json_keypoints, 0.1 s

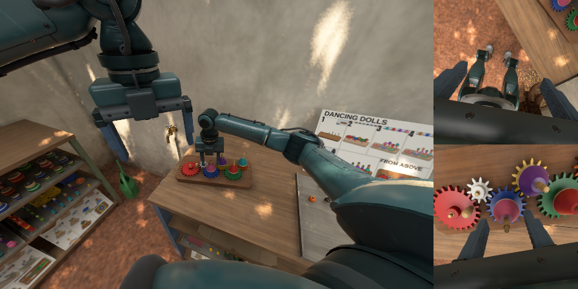R 533 -182 99, 0 0 -100, -41 -91 0, 53. L 352 -14 377, 0 0 -100, 0 -100 0, 110. Base. Camera 109 -33 550, 72 -30 -62, -39 -92 0
{"right": {"points": [532.5, -181.4, 218.9, 547.6, -148.4, 98.9, 517.6, -214.7, 98.9]}, "left": {"points": [352.2, -14.2, 496.5, 352.2, -79.1, 376.5, 352.1, 50.9, 376.5]}, "base": [0.0, 0.0, 0.000]}

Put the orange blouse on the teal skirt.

{"right": {"points": [532.3, -182.2, 247.9, 547.2, -149.3, 127.8, 517.2, -215.6, 128.0]}, "left": {"points": [352.1, -14.1, 496.5, 352.1, -79.1, 376.5, 352.1, 50.9, 376.5]}}
